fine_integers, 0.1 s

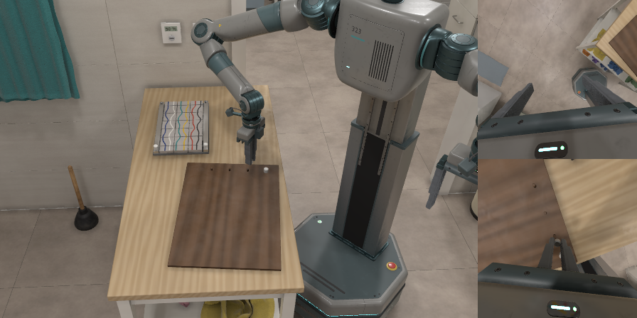R 341 -298 65, 0 0 -100, -98 -20 0, 17. L 539 489 476, 0 0 -100, 0 -100 0, 128. Base. Camera 1397 626 1262, -56 -52 -65, -68 73 0
34130,-29795,6490,-24332,19851,-58,1695,53935,48854,47613,31396,3,-45,12800,0,0,0

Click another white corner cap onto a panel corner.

31235,-35932,7445,-24330,19859,-23,809,53901,48829,47645,31406,4,-23,12800,-16,-6,2
